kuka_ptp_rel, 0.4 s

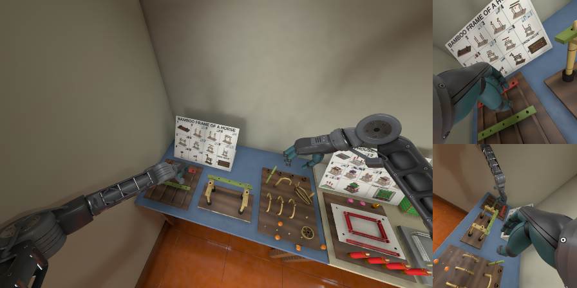R joints 60 54 -43 96 99 -85 -41, 536 -252 419, 0 -1 -100, 24 97 -1, 36, tips 15 21 124, 24 73 126, 7 72 126, -10 40 66. L joints 56 46 -81 87 39 -44 48, 609 226 123, 0 0 -100, -99 16 0, 30, tips 15 -24 125, 24 -69 126, 6 -69 125, -10 -40 66. Torso joints 445. Base. Camera 237 7 855, 64 6 -76, 9 -100 0

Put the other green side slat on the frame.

R: PTP_REL {A1 0.03, A2 0.00, A3 0.00, A4 -0.06, A5 0.00, A6 -0.04, A7 -0.05}
R: GRIP(35.8)
L: PTP_REL {A1 -4.45, A2 3.01, A3 -1.10, A4 -5.70, A5 0.95, A6 9.99, A7 -3.72}
